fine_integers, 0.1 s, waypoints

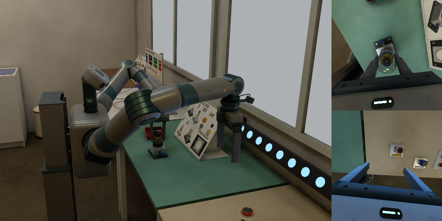R 540 -480 338, 0 0 -100, 0 -100 0, 128. L 430 255 94, 0 0 -100, 99 -12 0, 57. Base. Camera 39 -1575 890, 22 92 -31, 97 -23 0
54026,-48006,33822,-31408,-6,24,12800,43017,25480,9409,-23441,-20863,-26,5674,0,0,0

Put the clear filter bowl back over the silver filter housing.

54047,-48017,33800,-31411,-6,11,12800,43011,25503,8944,-23533,-20841,-46,4671,4,-7,3
